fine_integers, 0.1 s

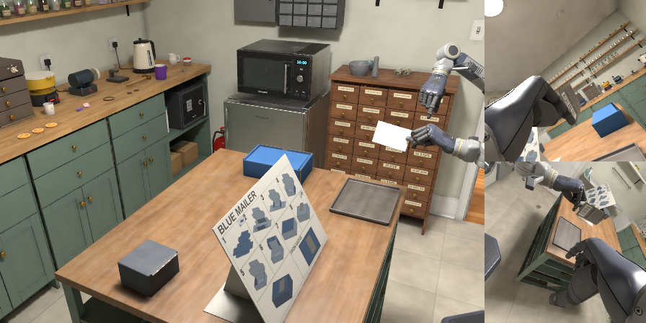R 460 -187 1121, 1 4 -100, 8 100 4, 51, tips 15 1 125, 15 92 125, 6 44 74, -10 41 66, -22 39 60. L 473 109 1106, 86 9 -50, -49 -5 -87, 0, tips 12 -61 114, 22 -24 111, 6 -48 64, -10 -43 56, -22 -42 51. Base. Camera 225 1481 1685, 50 -74 -45, -84 -55 -2
46010,-18705,112083,1293,31333,631,5131,1485,132,12473,1484,9161,12527,627,4365,7404,-971,4053,6624,-2162,3920,5999,47286,10936,110559,-16465,14854,-8595,0,1186,-6140,11448,2208,-2396,11114,580,-4850,6434,-1023,-4308,5617,-2199,-4214,5096,0,0,0

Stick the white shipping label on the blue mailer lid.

46023,-18734,112071,1292,31335,612,5106,1503,194,12475,1436,9153,12525,629,4368,7371,-971,4053,6633,-2145,3922,6008,47299,10909,110554,-16466,14858,-8599,0,1851,-7669,10463,2393,-1677,10496,649,-4562,6382,-1076,-4262,5603,-2131,-4135,5148,79,-1898,-16
